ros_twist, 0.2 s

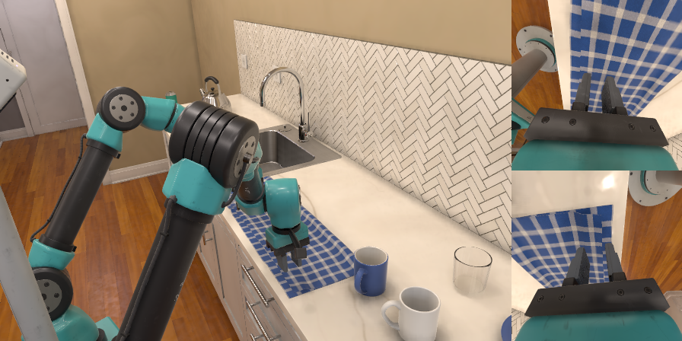R 523 -107 976, 2 -1 -100, -96 27 -2, 29. L 664 223 984, 2 0 -100, 94 -33 2, 21. Camera -72 -760 1639, 56 71 -42, 76 -65 -9

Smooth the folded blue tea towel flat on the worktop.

right_twist: {linear: {x: -0.045, y: -0.033, z: -0.052}, angular: {x: 0.01, y: 0.00, z: -0.14}}
right_gripper: {position: 0.025}
left_twist: {linear: {x: -0.164, y: -0.207, z: -0.076}, angular: {x: -0.01, y: -0.03, z: 0.00}}
left_gripper: {position: 0.027}
